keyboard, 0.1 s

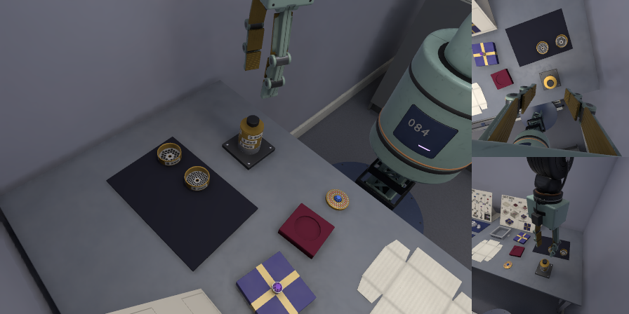R 80 397 527, 0 100 1, -35 -1 94, 80. Camera 1422, 6 79 61, 100 -7 0

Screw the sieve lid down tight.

esc
